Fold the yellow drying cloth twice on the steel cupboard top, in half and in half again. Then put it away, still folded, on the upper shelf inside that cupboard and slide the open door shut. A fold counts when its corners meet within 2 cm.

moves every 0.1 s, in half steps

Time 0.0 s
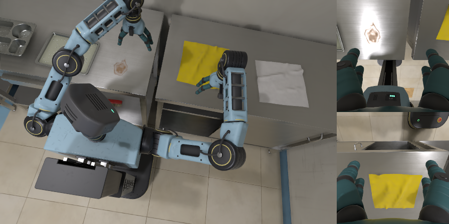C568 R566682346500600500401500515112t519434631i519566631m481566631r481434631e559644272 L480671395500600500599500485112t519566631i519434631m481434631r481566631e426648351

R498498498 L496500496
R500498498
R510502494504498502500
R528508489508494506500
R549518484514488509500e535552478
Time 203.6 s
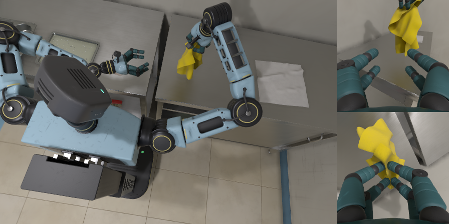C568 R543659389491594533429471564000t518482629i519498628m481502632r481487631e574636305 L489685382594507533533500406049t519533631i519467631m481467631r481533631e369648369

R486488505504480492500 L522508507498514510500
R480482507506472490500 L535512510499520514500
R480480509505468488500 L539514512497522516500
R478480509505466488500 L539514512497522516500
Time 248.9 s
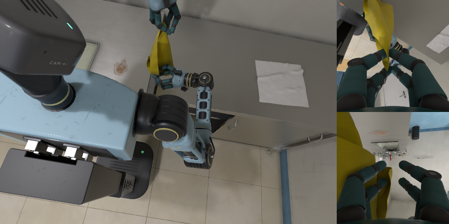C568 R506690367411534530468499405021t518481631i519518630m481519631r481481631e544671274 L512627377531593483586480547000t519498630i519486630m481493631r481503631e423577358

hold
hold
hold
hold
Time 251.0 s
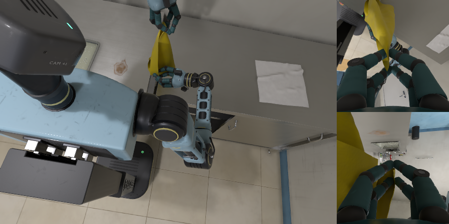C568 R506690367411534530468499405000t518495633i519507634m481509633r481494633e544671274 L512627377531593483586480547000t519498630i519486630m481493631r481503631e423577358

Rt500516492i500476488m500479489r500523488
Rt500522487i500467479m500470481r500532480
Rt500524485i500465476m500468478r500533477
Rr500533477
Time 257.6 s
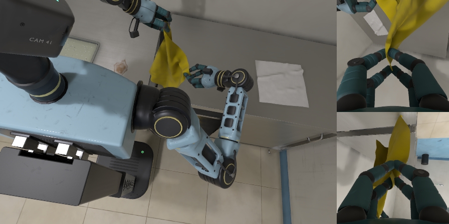C568 R539669357434561543458518411000t518497632i519507634m481508632r481496632e552649261 L510632385575564518438557554000t520498630i519486630m481493631r481503631e408554354

hold
hold
hold
hold
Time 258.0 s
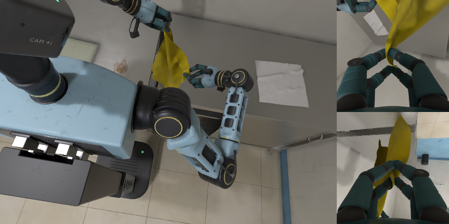C568 R539669357434561543458518411000t518497632i519507634m481508632r481496632e552649261 L510632385575564518438557554000t520498630i519486630m481493631r481503631e408554354

hold
hold
hold
hold
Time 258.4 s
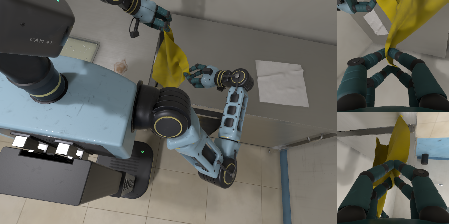C568 R539669357434561543458518411000t518497632i519507634m481508632r481496632e552649261 L510632385575564518438557554000t520498630i519486630m481493631r481503631e408554354

hold
hold
hold
hold
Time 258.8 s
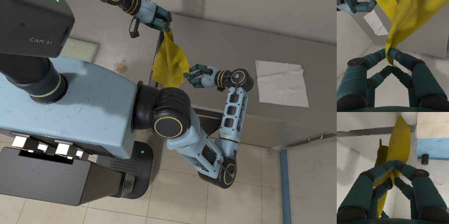C568 R539669357434561543458518411000t518497632i519507634m481508632r481496632e552649261 L510632385575564518438557554000t520498630i519486630m481493631r481503631e408554354

hold
hold
hold
hold
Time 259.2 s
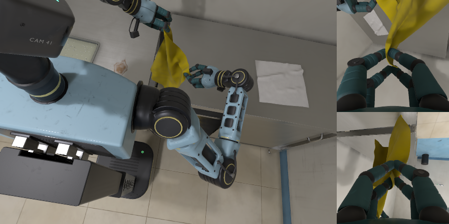C568 R539669357434561543458518411000t518497632i519507634m481508632r481496632e552649261 L510632385575564518438557554000t520498630i519486630m481493631r481503631e408554354

hold
hold
hold
hold
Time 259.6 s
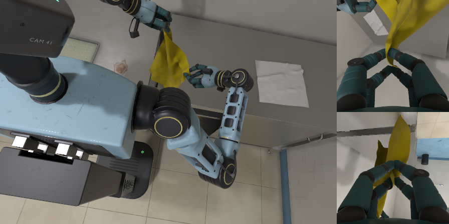C568 R539669357434561543458518411000t518497632i519507634m481508632r481496632e552649261 L510632385575564518438557554000t520498630i519486630m481493631r481503631e408554354

hold
hold
hold
hold
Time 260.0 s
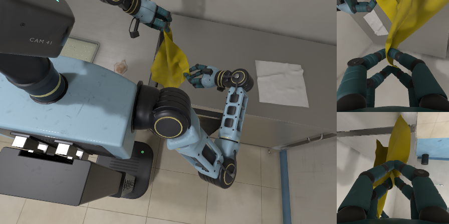C568 R539669357434561543458518411000t518497632i519507634m481508632r481496632e552649261 L510632385575564518438557554000t520498630i519486630m481493631r481503631e408554354

hold
hold
hold
hold
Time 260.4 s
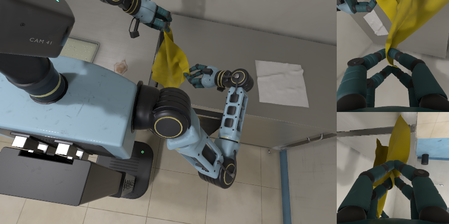C568 R539669357434561543458518411000t518497632i519507634m481508632r481496632e552649261 L510632385575564518438557554000t520498630i519486630m481493631r481503631e408554354

hold
hold
hold
hold
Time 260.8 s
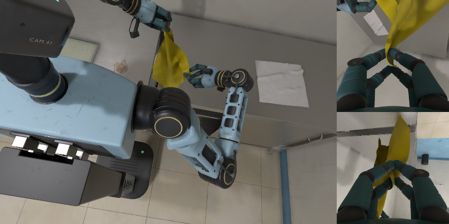C568 R539669357434561543458518411000t518497632i519507634m481508632r481496632e552649261 L510632385575564518438557554000t520498630i519486630m481493631r481503631e408554354

hold
hold
R508494498502502494500 L498504496492492496500
R518488499501504488500 L498512496484484493500
R532482501503504482500 L500520494473474487500
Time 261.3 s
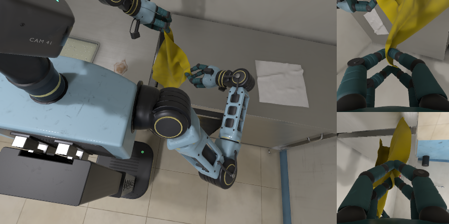C568 R541669357437563545457520412000t518497632i519507634m481508632r481496632e553649261 L510633385575563518437561549000t520498630i519486630m481493631r481503631e408554354

R542476502503504476500 L500526492465468484500
R552472504503506472500 L500530490457462480500
R558470503503506468500 L500534490451458478500
R562468503502508466500 L500536490449456476500
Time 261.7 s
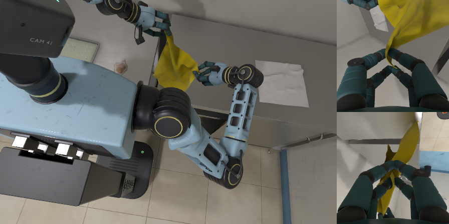C568 R549665358448571547459527413000t518497632i519507634m481508632r481496632e556646261 L511638383578560520437575520000t520498630i519486630m481493631r481503631e408558358

R564468503502508466500 L502536490447454476500
R558468503501506468500 L501534488445454477500
R552472504501506470500 L501530486443456479500
R544474504497504472500 L501526484443458481500
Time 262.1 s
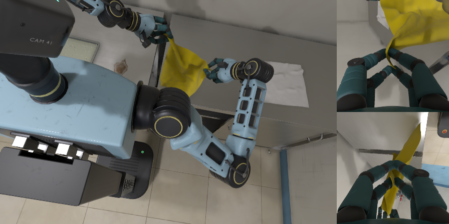C568 R559661359462579549461534415000t518497632i519507634m481508632r481496632e559642262 L512643382580557522446582482000t520498630i519486630m481493631r481503631e406566364

R538476502495504474500 L501522482441458483500
R532476503493504474500 L503520482441458485500e501532518
R528478503493502476500 L503518482441458487500
R528478503493502476500 L503518480441458487500
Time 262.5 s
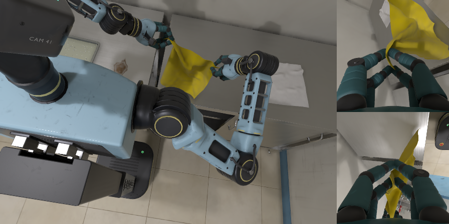C568 R565657359474585546464536414000t518497632i519507634m481508632r481496632e563638264 L513646380579557522461574446000t520498630i519486630m481493631r481503631e405572367

R528478503493502476500 L503518480441458487500
R528478503493502476500 L503518480441458485500
R526478505491504476500 L503518482441458487500
R526478505491504478500 L503518482441456487500
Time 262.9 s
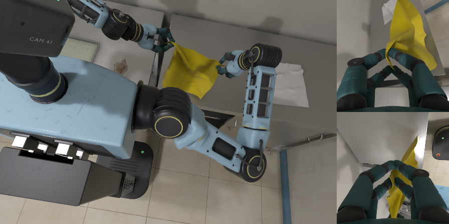C568 R570654360485589543467536413000t518497632i519507634m481508632r481496632e567634266 L514649377578558522482554418000t520498630i519486630m481493631r481503631e404578370

R526478505493504478500 L503518482443458487500e497550516
R524480503493502480500 L503516482447460486500
R520482501493502482500 L501514484453466488500
R516486501495502486500 L501510486464472492500
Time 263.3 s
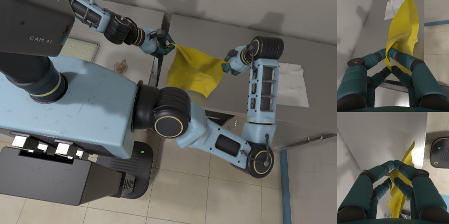C568 R575652361495592539470536412000t518497632i519507634m481508632r481496632e570630268 L514652374577560521504530405000t520498630i519486630m481493631r481503631e403586373

R512490499495500488500 L500508490472478493500
R506492500498500492500 L500504492482486495500
hold
hold
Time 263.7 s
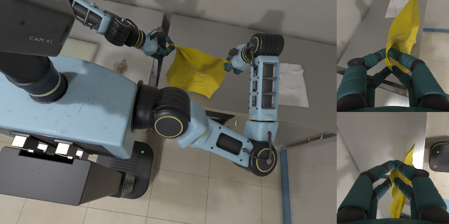C568 R576651361499593538471536411000t518497632i519507634m481508632r481496632e571628269 L515653374577560521512520403000t520498630i519486630m481493631r481503631e402590374

hold
hold
hold
hold
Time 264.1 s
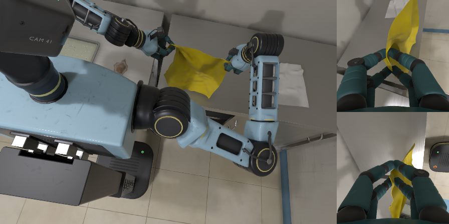C568 R576651361499593538471536411000t518497632i519507634m481508632r481496632e571628269 L515653373577560521512519403000t520498630i519486630m481493631r481503631e402590374

hold
hold
hold
hold
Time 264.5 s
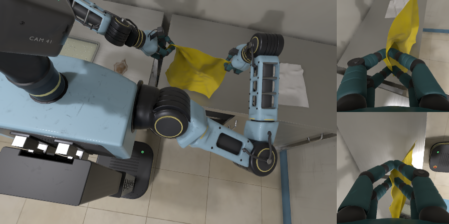C568 R576651361499593538471536411000t518497632i519507634m481508632r481496632e571628269 L515653373577560521512519403000t520498630i519486630m481493631r481503631e402590374

hold
hold
hold
hold
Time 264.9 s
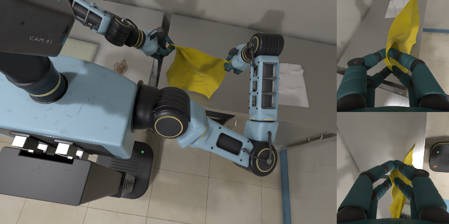C568 R576651361499593538471536411000t518497632i519507634m481508632r481496632e571628269 L515653373577560521512520403000t520498630i519486630m481493631r481503631e402590374

hold
hold
hold
hold
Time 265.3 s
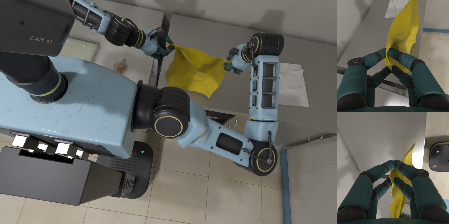C568 R576651361499593538471536411000t518497632i519507634m481508632r481496632e571628269 L515653373577560521512520403000t520498630i519486630m481493631r481503631e402590374

hold
hold
hold
hold
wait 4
